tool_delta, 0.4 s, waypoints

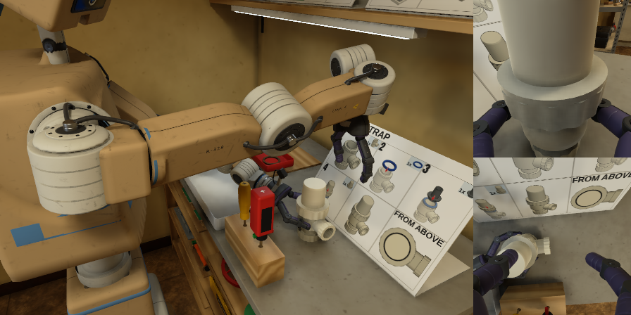R 255 375 659, 15 99 5, 30 0 -95, 76, tips 0 -47 146, 0 46 146. L 197 564 718, 77 26 -59, -61 0 -79, 61, tips 0 41 145, 0 -37 147. Base. Camera 624, -1 47 88, 100 1 0

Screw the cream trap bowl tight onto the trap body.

R506511500500502499501t500500500i500501500 L500500500500500500485t500469493i500547480 B500500500
